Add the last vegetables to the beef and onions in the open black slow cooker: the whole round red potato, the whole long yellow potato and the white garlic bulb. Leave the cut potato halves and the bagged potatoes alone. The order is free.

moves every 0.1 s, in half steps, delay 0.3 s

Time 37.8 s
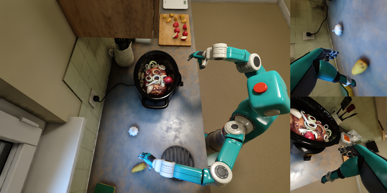C563 R561668380500600500434500575063t510492581i514569582m503570583r492570580l481569568e622657370 L497717266457587474551500414064t510508581i514431582m502431583r491430580l482433568e572681251

L493518495t500493501i500508501m500505500r500506500l500504502
L485536489l500505502
L478546486500502500500m500504500r500506500l500504502
L476548485i500503500m500505500r500505500
L480546487
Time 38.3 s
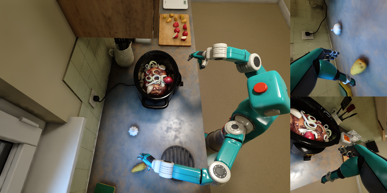C563 R561668380500600500434500575063t510492581i514569582m503570583r492570580l481569568e622657370 L495720266457587474551500414061t510505582i514435583m502433583r492434580l482436570e571682252

L485540489m500504500
L488530492t500500499
L492522494m500500499
L497510497t500494501i500504500m500502500
Lt500498500i500500499m501500500
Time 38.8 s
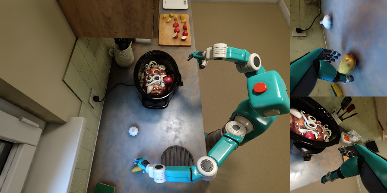C563 R561668380500600500434500575063t510492581i514569582m503570583r492570580l481569568e622657370 L489732262457587475550500414051t510500583i514440583m502439583r492439580l482439571e563689257

Lt500492500i500503500m500503500
Lt500501499i500498500m500499500
hold
hold
L505498502
hold
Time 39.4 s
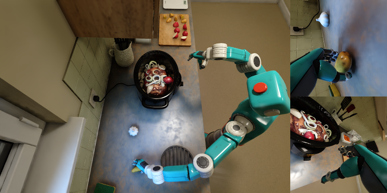C563 R561668380500600500434500575063t510492581i514569582m503570583r492570580l481569568e622657370 L488735261457587475550500414044t510495582i514442583m503441583r492440580l482439571e561691260

hold
L506496501t500494500i500504500m500505500r500506500l500504501
hold
Lt500494500i500504500m500505500r500506500l500506500
L505498502t500495500i500505500m500505500r500505500
Lt500495500m500505500r500505500l500504500
Li500505500m500505500r500505500l499505500
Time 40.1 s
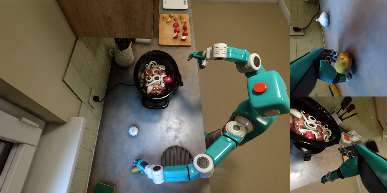C563 R561668380500600500434500575063t510492581i514569582m503570583r492570580l481569568e622657370 L488735261457587475550500414041t510494582i514443583m503443583r492444580l482442572e561690260

Lt500496500i500505500m500505500r500505500l500505500
Lt500496500i500505500m500505500r500505500l500505500
Lt500501500i500506500m500500499r500505500l500505500
Lt500495499i500503499m500501499
Lt501485497i500506499m500503499r500502500
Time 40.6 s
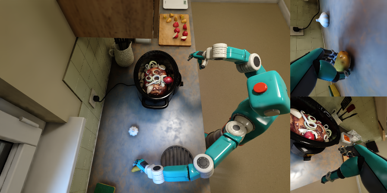C563 R561668380500600500434500575063t510492581i514569582m503570583r492570580l481569568e622657370 L488735261457587475550500414029t510489582i514450583m503450583r492451580l482450572e561690260

Lt502475493i500509498m500506499r500502500
Lt502476492i500511497
L505494502t501477492i499514496m500508498r501504499l500502500
L508482508i499515496m500509498r501505498
L511468516t500479493
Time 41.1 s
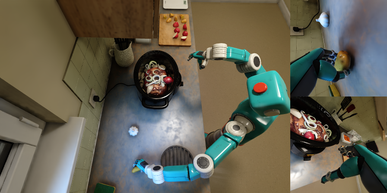C563 R561668380500600500434500575063t510492581i514569582m503570583r492570580l481569568e622657370 L488735261457587475550500414025t511486582i514452583m503451582r491454581l482455572e561690260

L513454530
L515444544t500477492i500515496m501509498r500503500l500502500
L517438560
L519436572
L520438574501496498500
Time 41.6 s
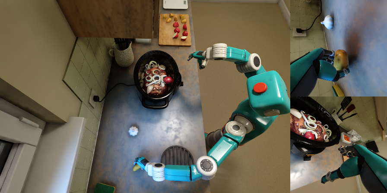C563 R561668380500600500434500575063t510492581i514569582m503570583r492570580l481569568e622657370 L489729265457587475550500414023t511485582i513453583m502453583r492456580l482457572e563688257

L519442572503490497500t499476492m501509497r501504499
L517450566503488497500
L514458557503490497500
L510474533
hold
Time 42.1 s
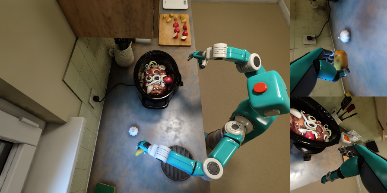C563 R561668380500600500434500575063t510492581i514569582m503570583r492570580l481569568e622657370 L493713283459587474553500415023t511486582i514454583m502453583r492456580l482459572e565684256

hold
hold
L504498500
hold
L507488514501496498500
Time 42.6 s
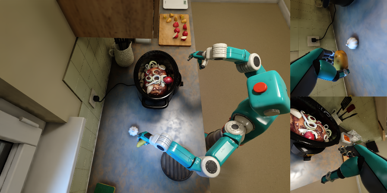C563 R561668380500600500434500575063t510492581i514569582m503570583r492570580l481569568e622657370 L494708290461588473557500418023t510486582i514454583m503453583r492456580l482459572e562685259

L511472535502492496500
L515456559504488495500
L521446577504484495500
L524444585505482493500t500475491i499512496
L525446587507482494500
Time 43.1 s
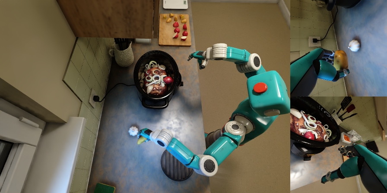C563 R561668380500600500434500575063t510492581i514569582m503570583r492570580l481569568e622657370 L495704295464589473560500420023t510486582i514454583m503453583r492456580l482459572e561686261

L528448589507480494500
Re493502495 L532450591507480494500e474480593
L534452592507480494500e485472592
L537456589507480494500e493466589
L541464590507480494500e502468589
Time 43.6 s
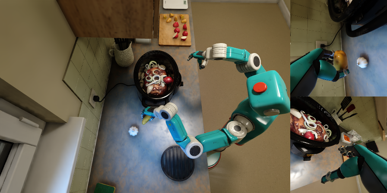C563 R561668380500600500434500575063t510492581i514569582m503570583r492570580l481569568e622657370 L500692316473592473572500430023t510486582i514454583m503453583r492456581l482459572e550688280

L545470592509482495500e510474592
L547482591509482495500e516478588
L551498588507484494500e521486577
L548516578506486496500e519496561
L541536564505488498500
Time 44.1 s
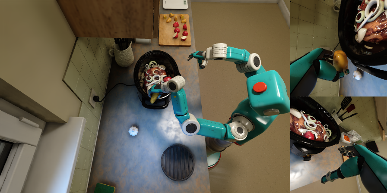C563 R561668380500600500434500575063t510492581i514569582m503570583r492570580l481569568e622657370 L511681344484596475584500446023t510486582i514454583m503453583r492456581l482459572e549681303

L532550547505490498500
L524556530505492498500
L516554518503494499500
L511550509
L509540504
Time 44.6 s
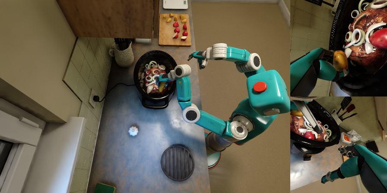C563 R561668380500600500434500575063t510492581i514569582m503570583r492570580l481569568e622657370 L520689362490597479590500456023t510486582i514454583m503453583r492456581l482459572e552682317

L506530501
L504518500
hold
hold
hold
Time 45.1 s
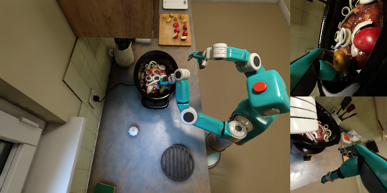C563 R561668380500600500434500575063t510492581i514569582m503570583r492570580l481569568e622657370 L522700364490597479591500458023t510486582i514454583m503453583r492456581l482459572e551689317

hold
L503498497t502476491i500511497m500509496r500504499
L502500496
hold
L503498497
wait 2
L505502498t500481495i499509498m501507498r500503499
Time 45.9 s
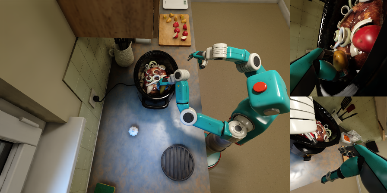C563 R561668380500600500434500575063t510492581i514569582m503570583r492570580l481569568e622657370 L522701364491597479591500458022t511486582i514454583m502453582r492456580l482459572e551690316

L505504498t500494499i500503500m500502500r500501500
Lt500501500i500499500m500499500r500499500l500499500
L504496500t500503500i500497500m500497500r500496500l500496500
L505482502t500504500i500495500m500495500r500494500l500494500
L507466503t499510499i500489499m500489500r500489500l500486500
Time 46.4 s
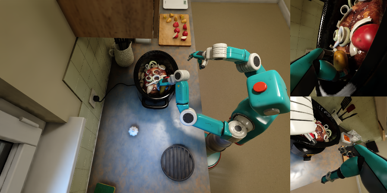C563 R561668380500600500434500575063t510492581i514569582m503570583r492570580l481569568e622657370 L522701364490597479591500458024t511487582i514453583m502453583r492456581l482459572e551691316

L507450505t499508499i500491499m500492500r500490500
L507438505t499504500i500495500m500496500l501492500
L508434506
L508438506l500498500
L507462503t500499500i499501500l500498500
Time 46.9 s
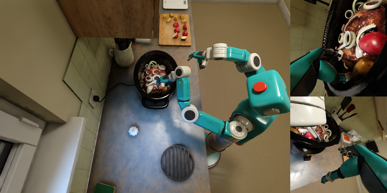C563 R561668380500600500434500575063t510492581i514569582m503570583r492570580l481569568e622657370 L522693365491597479591500458044t511496582i514443582m502443583r492444581l481445572e552686318

hold
L505498498
hold
L502498495502498501500t500506500i500494500m500493500r500493500l500495498
L488498477t500513499i500488499m500487500r500489500l500490495
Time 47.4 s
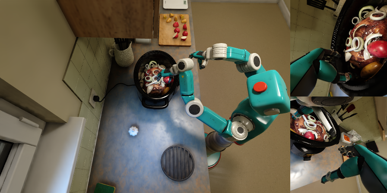C563 R561668380500600500434500575063t510492581i514569582m503570583r492570580l481569568e622657370 L523683366491597479591500458042t510495582i514443583m502443583r492443581l482441572e556678323

L470496454502498501500
L455494430506494501500t500507499i500493499r500493499l500494497
L446494415510490502500l499496498
L440502408512488503500r500498500
L441512406512486503500
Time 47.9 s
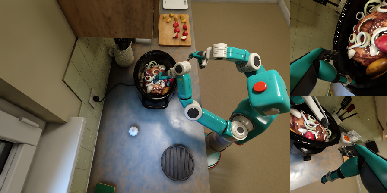C563 R561668381500600500434500575063t510492581i514569582m503570583r492570580l481569568e622657370 L519683361491598480591501459064t510506582i514433582m502432583r492433581l482435569e554678319

L441526411512486503500
L443540416514486504500e491528432
L446552419515486505500
L447558422514486504500
L449562427511488505500
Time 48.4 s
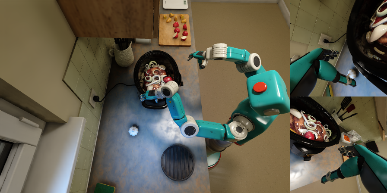C563 R561668380500600500434500575063t510492581i514569582m503570583r492570580l481569568e622657370 L501687336490599491596507471064t510508581i514430582m502430583r492430580l481431567e548684302

L455564434511488505500
L462560444507492503500
L469554456505494504500
L479548469
L489542480
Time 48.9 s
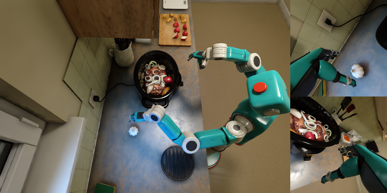C563 R561668380500600500434500575063t510492581i514569582m503570583r492570580l481569568e622657370 L486703317487599501598513484064t510508581i514430582m502430583r492430580l481431567e549692285

L498524490500500500500
hold
L504498500
hold
hold
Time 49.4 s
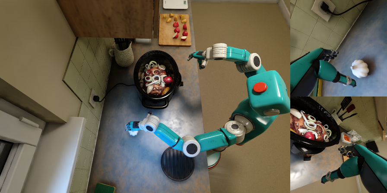C563 R561668380500600500434500575063t510492581i514569582m503570583r492570580l481569568e622657370 L481713311486599502598514486064t510508581i514430582m502430583r492430580l481431567e550695282

hold
hold
L506498501
hold
L506500501
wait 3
L501520498
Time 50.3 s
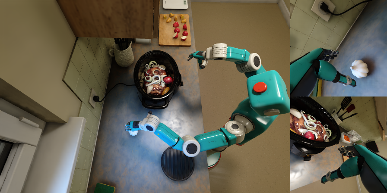C563 R561668380500600500434500575063t510492581i514569582m503570583r492570580l481569568e622657370 L481713311486599502598514486064t510508581i514430582m502430583r492430580l481431567e550695282

L496544498
L496556500
L496556500
L496550498
L498542499
L499534502
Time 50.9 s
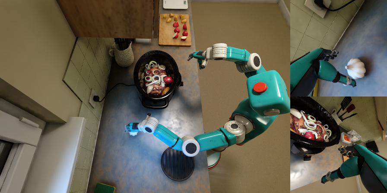C563 R561668380500600500434500575063t510492581i514569582m503570583r492570580l481569568e622657370 L480720311486599502598514486064t510508581i514430582m502430583r492430580l481431567e550698282

L502526501
L504514500
hold
hold
hold
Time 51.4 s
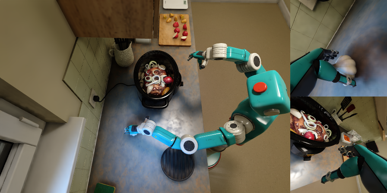C563 R561668380500600500434500575063t510492581i514569582m503570583r492570580l481569568e622657370 L478733311486599502598514486064t510508581i514430582m502430583r492430580l481431567e550702285

L506498501
Lt500493501i500504501m501505500r500505500l500504502
Li500505501
Lt500493501i500506501m500505500
Lt500495500i500505500m500505500r500504500
Lm500505500r500504500l501505502
Lt500502500i500503500m500500499r500504500l501512503
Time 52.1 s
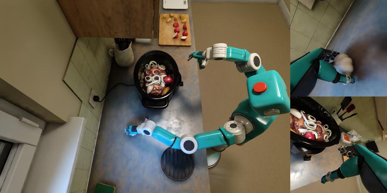C563 R561668380500600500434500575063t510492581i514569582m503570583r492570580l481569568e622657370 L478733311486599502598514486058t510502582i514435583m503435583r492434580l481434569e550702285

Li500504500m500499500r500504500
Li500504500r500504500l500508501
Lt500499500i500499500m500501500r500504500l500502500
Lt500489501i500503500m500504500l500495500
Lt500479500i500508500m500507500
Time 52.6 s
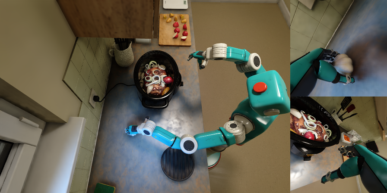C563 R561668380500600500434500575063t510492581i514569582m503570583r492570580l481569568e622657370 L478733311486599502598514486055t510503582i514440583m503436582r492440580l482446572e550702285

L507496499t501474498i500512500m500507500
L509482500t501476498i500512500m500507500r500504500
L511466500i500514500m500509500l500501500
L514448502
L517436505500502500500i499514499r501505500l500501500
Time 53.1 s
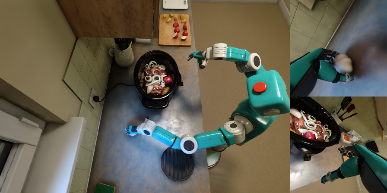C563 R561668380500600500434500575063t510492581i514569582m503570583r492570580l481569568e622657370 L478733311486599502598514486050t510499583i514440583m503438583r491442580l482442572e550702285

L522426510501506498500
L527422512499508497500
L528426515499510497500t499476497
L527438514499508497500
L518464508501506498500
